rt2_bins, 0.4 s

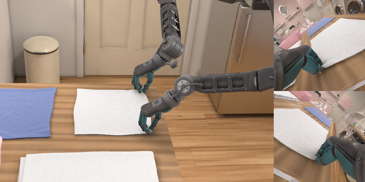R 183 -124 16, 2 -2 -100, 80 -59 3, 1, tips 16 39 125, 21 55 126, 4 55 125, -13 48 121. L 340 82 17, 3 -2 -100, -81 59 -4, 1, tips 15 -38 125, 21 -55 126, 4 -53 125, -12 -48 122. Base. Camera 1266 932 968, -60 -60 -54, -74 67 7

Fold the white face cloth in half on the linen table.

0 128 128 129 128 128 128 255 129 135 123 128 124 125 128 126 127 128 128 128 128 128 128 128 128 128 255 130 121 124 128 131 126 128 130 127 128 128 128 128 128 128
